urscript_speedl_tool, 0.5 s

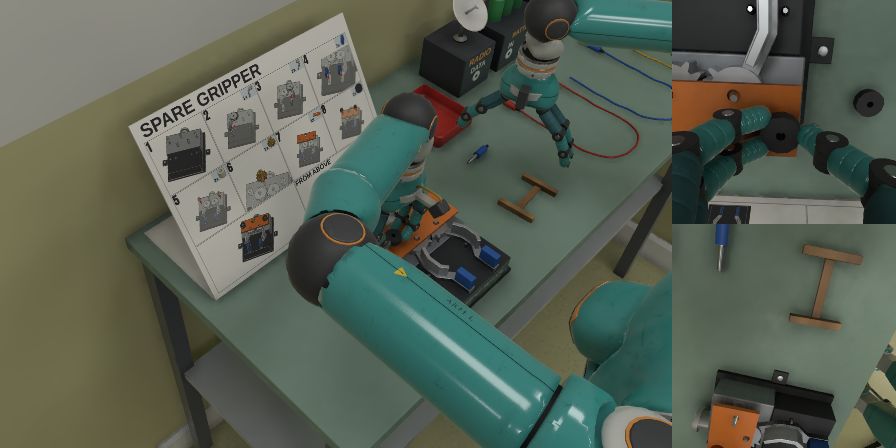R 317 777 871, 0 100 0, 89 0 -46, 126, tips 0 -90 136, 12 89 137, -12 89 138. L 113 831 707, 0 100 1, -71 1 -70, 17, tips 0 17 145, 12 -17 146, -12 -17 146. Base. Camera 915, 2 75 66, 100 -3 0

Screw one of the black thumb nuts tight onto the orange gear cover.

speedl(in_tool([0.000, 0.000, 0.000, 0.00, 0.00, 0.00]), a=5) # right
rq_move(0) # right
set_thumb([0.000, 0.000, 0.000]) # right
set_index([0.000, 0.000, 0.000]) # right
set_middle([0.000, 0.000, 0.000]) # right
speedl(in_tool([0.000, -0.001, 0.003, -0.02, 0.02, 0.18]), a=5) # left
rq_move(250) # left
set_thumb([0.000, 0.000, 0.000]) # left
set_index([0.000, 0.000, 0.000]) # left
set_middle([0.000, 0.000, 0.000]) # left
set_base([0.000, 0.000, 0.000])
